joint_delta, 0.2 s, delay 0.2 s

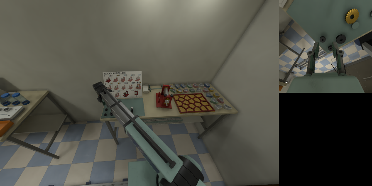R joints -38 92 136 136 0 -92 -107, 626 450 84, 0 -1 -100, -57 -82 0, 40. Torso joints 605. Base. Camera 37 165 791, 72 -5 -69, -6 -100 0

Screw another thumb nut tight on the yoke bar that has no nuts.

R492476504504501525459500
